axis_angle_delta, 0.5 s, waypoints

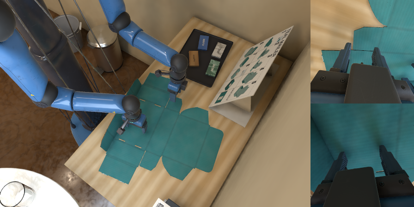R 344 -100 825, -1 0 -100, 100 5 -1, 75. L 447 114 859, 0 -10 -100, -1 -100 10, 50. Base. Camera 667 -453 1912, -24 41 -88, 90 44 -4

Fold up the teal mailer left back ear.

right position: 0.0 0.0 0.0
left position: 0.1 -0.2 -3.3; rotation: -0.07 0.10 0.99 2.8
base: 0.0 0.0 0.0
